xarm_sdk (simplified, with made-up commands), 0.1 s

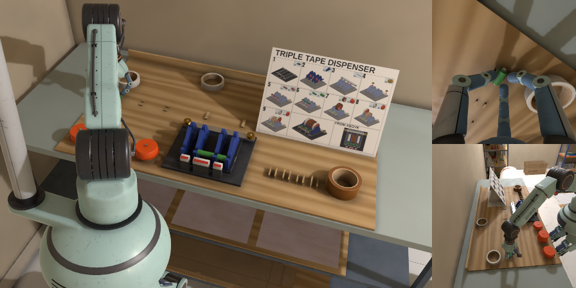R 535 299 30, 0 0 -100, 100 4 0, 21, tips 0 -23 145, 14 8 144, -13 8 144. Base. Camera -612 -445 1035, 69 21 -69, 32 -95 3
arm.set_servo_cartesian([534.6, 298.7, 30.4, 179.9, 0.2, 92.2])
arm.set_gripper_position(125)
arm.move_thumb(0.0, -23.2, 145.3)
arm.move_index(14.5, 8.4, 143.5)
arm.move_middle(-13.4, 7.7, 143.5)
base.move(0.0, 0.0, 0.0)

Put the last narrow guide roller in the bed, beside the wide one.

arm.set_servo_cartesian([536.9, 299.1, 29.4, 179.8, 0.2, 92.2])
arm.set_gripper_position(114)
arm.move_thumb(0.0, -19.9, 144.2)
arm.move_index(14.8, 8.7, 143.7)
arm.move_middle(-13.6, 8.0, 143.7)
